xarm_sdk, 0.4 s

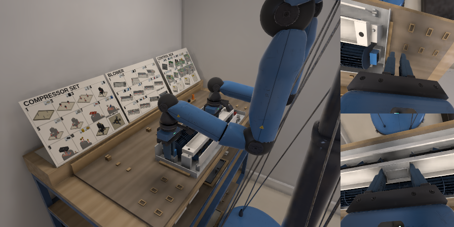R 355 -62 101, 0 0 -100, 0 100 0, 63. L 394 268 125, 0 0 -100, -2 100 0, 16. Base. Camera -6 827 666, 51 -73 -46, -83 -56 -2
right.set_servo_cartesian([354.7, -62.5, 100.8, 179.9, 0.1, 179.9])
right.set_gripper_position(574)
left.set_servo_cartesian([393.7, 268.2, 124.6, 179.8, 0.0, -179.1])
left.set_gripper_position(147)
base.move(0.0, 0.0, 0.0)

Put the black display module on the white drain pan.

right.set_servo_cartesian([354.8, -61.6, 100.5, 179.9, 0.1, 179.9])
right.set_gripper_position(701)
left.set_servo_cartesian([393.6, 268.5, 124.4, 179.9, 0.0, -179.1])
base.move(0.0, -0.1, 0.0)
